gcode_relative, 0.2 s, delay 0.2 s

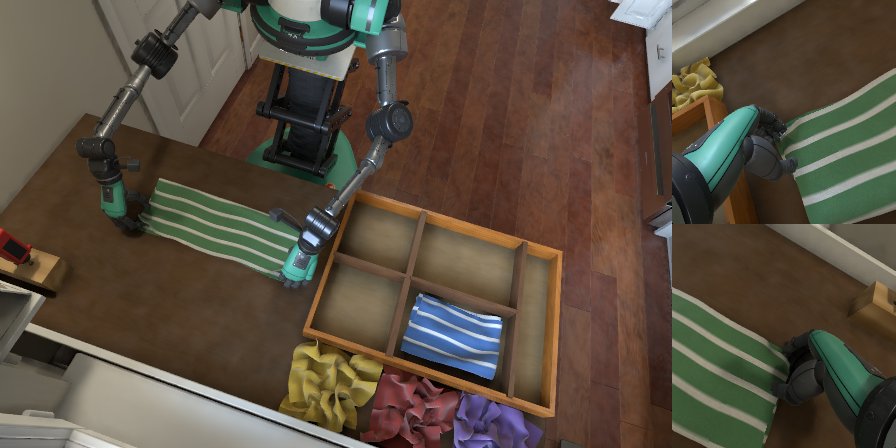R 657 -244 754, -30 25 -92, 95 6 -29, 35, tips 15 22 124, 21 72 126, 4 73 125, -12 73 121, -28 74 109. L 667 185 754, -30 -25 -92, -95 5 30, 35, tips 15 -22 124, 21 -71 125, 4 -72 125, -12 -73 121, -28 -74 109. Base. Camera 1046 359 1764, -47 -8 -88, -30 95 7

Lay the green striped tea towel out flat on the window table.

T1 G91 G1 X4.3 Y-1.9 Z10.2 A-0.1 B-1.9 C-0.5 S34.4
T1 M100 (middle) 0.4 -3.1 0.2
T1 M100 (ring) 0.3 -2.0 -0.4
T2 G91 G1 X5.6 Y-0.3 Z12.2 A-0.5 B-1.8 C0.1 S36.0
T2 M100 (middle) 1.1 1.6 0.4
T2 M100 (ring) -0.8 1.9 -0.4
